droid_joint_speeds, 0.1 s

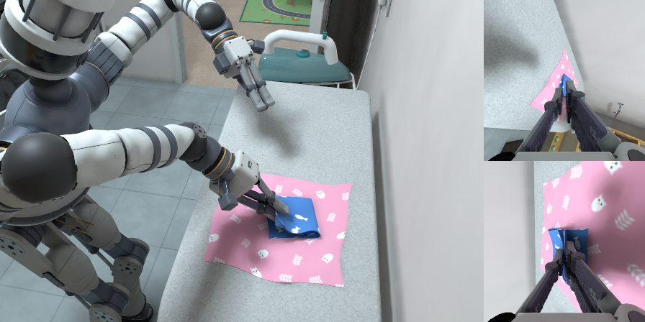R joints 157 22 50 112 -111 -52 2, 540 -84 916, 73 4 -68, -68 -11 -73, 3. L joints 153 65 71 123 -84 -41 -68, 469 131 1014, 62 -58 -54, 40 -36 84, 4. Torso joints 379. Camera 574 -641 1558, -14 72 -68, 98 19 0

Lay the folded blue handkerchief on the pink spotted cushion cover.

[0.02, 0.10, 0.00, 0.12, -0.15, 0.03, 0.16, 0.80, 0.00, -0.01, 0.00, 0.00, 0.00, 0.00, 0.01, 0.94, 0.000]
